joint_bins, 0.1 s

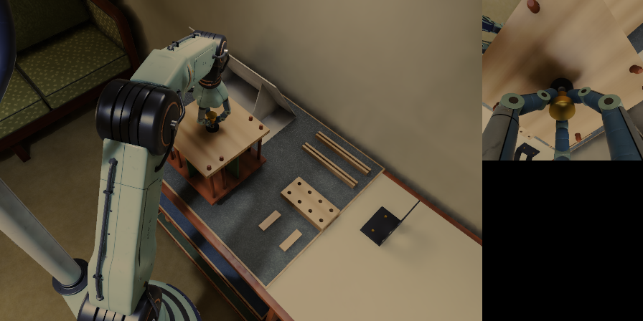R joints -33 29 85 0 63 17, 462 303 1089, -2 3 -100, 96 27 -1, 14, tips 0 -16 145, 12 8 144, -13 6 144. Torso joints 322. Base. Camera 67 -246 1876, 38 41 -83, 73 -68 0

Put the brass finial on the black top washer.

128 128 128 128 128 128 0 128 128 128 128 127 128 128 128 128 128 128 128 128
